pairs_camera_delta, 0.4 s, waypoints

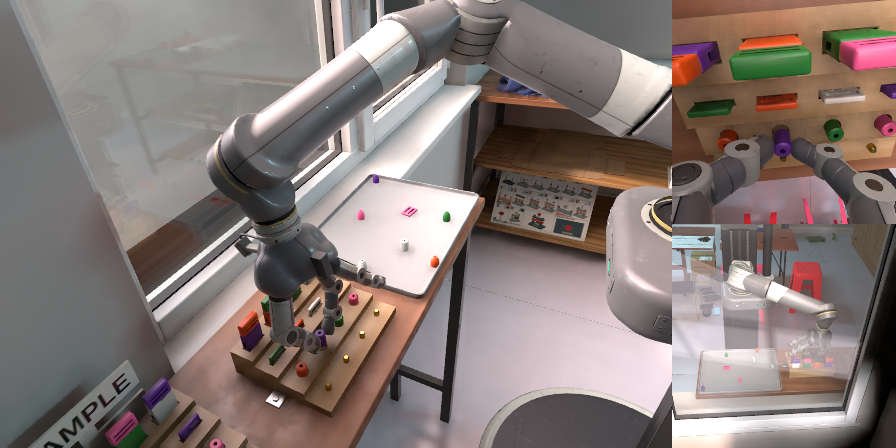R -24 155 653, 26 83 49, 59 -54 59, 13, tips 0 -20 176, 30 117 163, 0 16 178, -30 118 163. Camera 552, -8 -82 -56

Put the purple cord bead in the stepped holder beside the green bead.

position x=-1 y=+3 z=+2 grip=-3 thumb thumb_x=+0 thumb_y=+1 thumb_z=+0 index index_x=+0 index_y=+0 index_z=+0 middle middle_x=+0 middle_y=-2 middle_z=-1 ring ring_x=+0 ring_y=+3 ring_z=-3
